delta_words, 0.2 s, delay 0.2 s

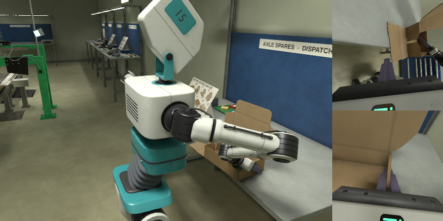R 443 672 1031, 71 58 40, 49 -1 -87, 9. L 132 695 1359, 53 63 -57, 32 -77 -55, 0. Base. Camera 700, 0 34 94, 100 0 0

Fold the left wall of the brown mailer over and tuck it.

R right 2 down 3 near 2 cw 1 tipright 1 close 8 L right 1 down 10 near 1 tipaway 0 B500500500
